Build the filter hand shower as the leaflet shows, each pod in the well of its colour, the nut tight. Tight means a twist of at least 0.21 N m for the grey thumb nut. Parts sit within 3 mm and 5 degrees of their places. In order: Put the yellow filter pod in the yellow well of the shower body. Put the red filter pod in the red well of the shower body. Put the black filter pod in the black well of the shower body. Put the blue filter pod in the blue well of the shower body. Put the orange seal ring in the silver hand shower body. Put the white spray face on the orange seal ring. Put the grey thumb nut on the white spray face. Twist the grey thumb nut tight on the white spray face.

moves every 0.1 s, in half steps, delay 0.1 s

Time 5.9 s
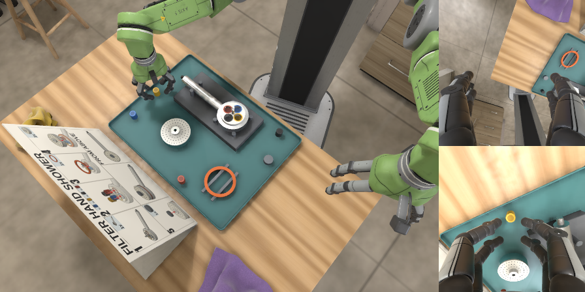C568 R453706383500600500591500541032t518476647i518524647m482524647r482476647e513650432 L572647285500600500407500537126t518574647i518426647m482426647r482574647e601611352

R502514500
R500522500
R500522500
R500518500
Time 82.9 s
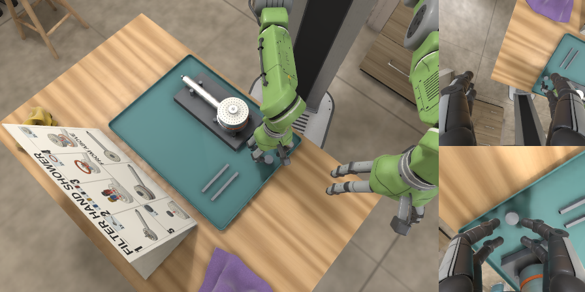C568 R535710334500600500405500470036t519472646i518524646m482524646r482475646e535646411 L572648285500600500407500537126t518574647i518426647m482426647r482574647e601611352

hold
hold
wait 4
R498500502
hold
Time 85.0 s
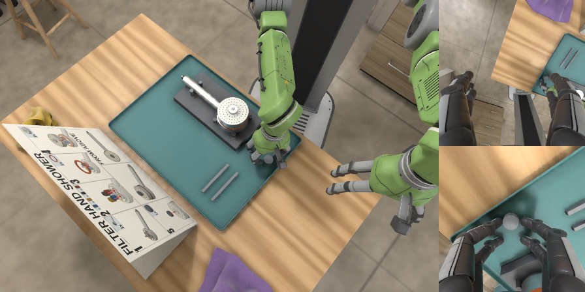C568 R534715334500600500404500473029t519477647i518523647m482523647r482477647e534648411 L572647285500600500407500537126t518574647i518426647m482426647r482574647e601611352

Rt500506500i500494500m500494500r500506500
Rt499500500i500499500m500495500r500505500
Rt500499499m500494500r500506500
Rm500494500r500506500
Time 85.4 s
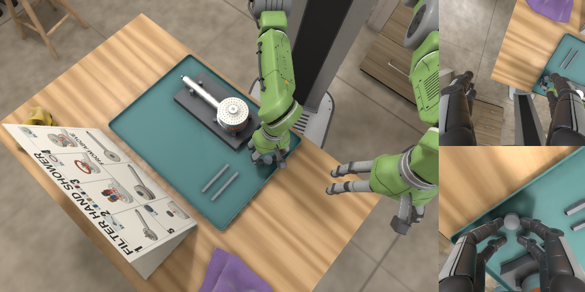C568 R534715334500600500404500473024t518480647i518520648m482516647r482484647e534648411 L572647285500600500407500537126t518574647i518426647m482426647r482574647e601611352

Rt500505499i500494498m500496499r500504499
Rt500511497i500485495m500490495r500510495
Rt500516495i500477491m500483491r500517491
Rt500517493i500474489m500482490r500518490
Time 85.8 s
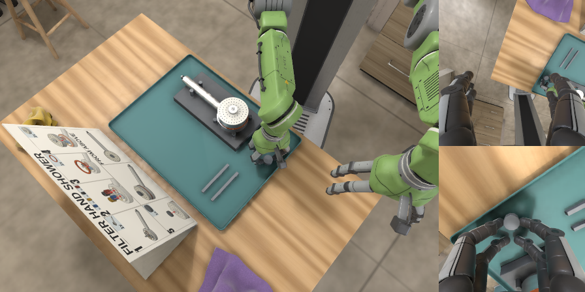C568 R534715334500600500404500473023t518481647i518520647m482509646r482490646e534648411 L572647285500600500407500537126t518574647i518426647m482426647r482574647e601611352

R500494504t500518493
R499474506m500486493r500514493
R495450512500502500500
R479426530500510500500t500517493
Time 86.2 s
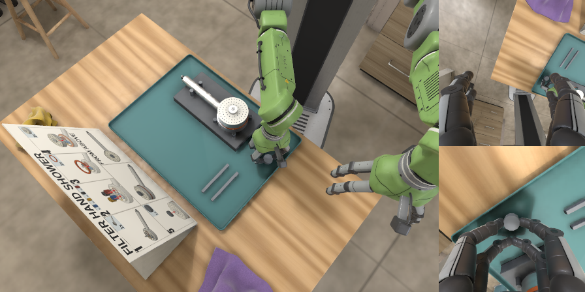C568 R534713334500600500404500473021t518482647i518519647m482505643r482494643e534647411 L572647285500600500407500537126t518574647i518426647m482426647r482574647e601611352

R463410553500516500500
R451410576500520500500
R442418587502524500500
R433438592504524500500
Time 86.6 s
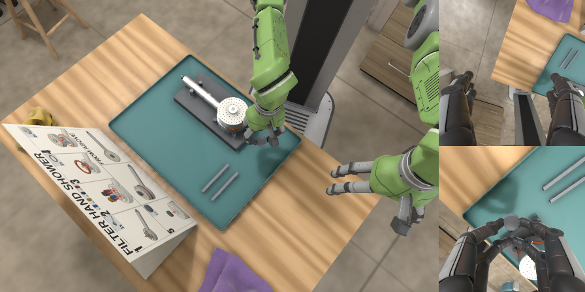C568 R529698341500600499402500481021t518482647i518519647m482505643r482494643e533644421 L572648285500600501407500537126t518574647i518426647m482426647r482574647e601611352

R431458588504522500500
R441484575504520500500e495502548
R456502558504516502500
R477516536504510502500
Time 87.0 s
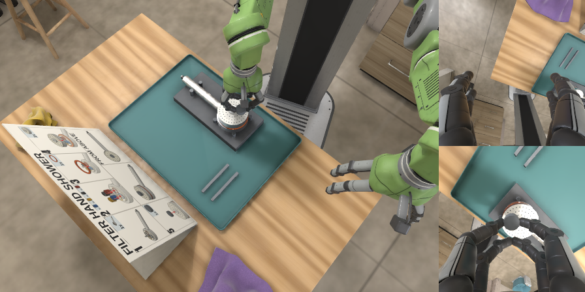C568 R514687361501600498400501499021t518482647i518519647m482505643r482494643e531642435 L572647285500600500407500537126t518574647i518426647m482426647r482574647e601611352

R491518515
hold
R500504502
hold
